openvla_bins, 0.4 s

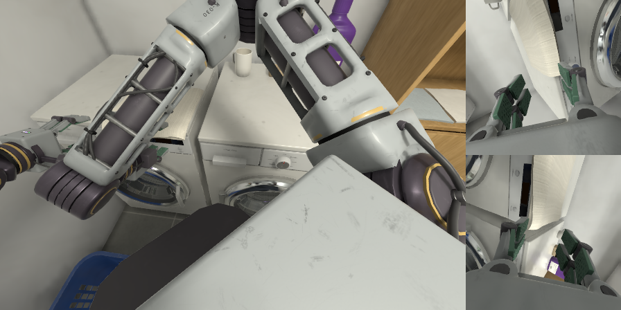R -204 -46 479, 11 -41 90, 15 -89 -42, 63. L -422 -64 496, 12 -45 89, -6 89 46, 63. Camera 422, 0 -63 -78

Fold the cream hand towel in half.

133 145 157 161 141 112 143 129 140 158 157 129 127 143
